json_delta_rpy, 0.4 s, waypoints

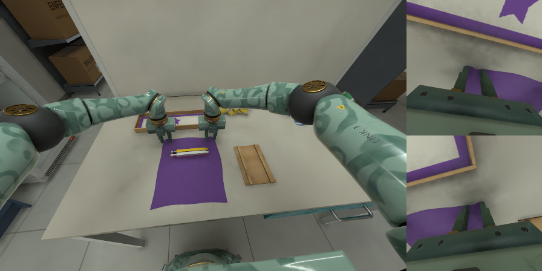R 589 -84 813, 1 0 -100, 0 -100 0, 27. L 592 126 813, 0 0 -100, 0 -100 0, 28. Base. Head -6 49. Camera 168 -8 1309, 66 -6 -75, -10 -100 0

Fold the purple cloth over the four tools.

{"right": {"position": {"x": 0.2, "y": 4.4, "z": -3.6}, "rotation": {"roll": 0.0, "pitch": 0.6, "yaw": -0.4}, "grip": 0.17}, "left": {"position": {"x": -0.5, "y": -3.7, "z": -3.6}, "rotation": {"roll": 0.0, "pitch": 0.3, "yaw": 0.1}, "grip": 0.17}, "base": {"forward": -0.1, "left": 0.1, "turn_left": 0.0}, "head": {"pan": 0.9, "tilt": 0.0}}
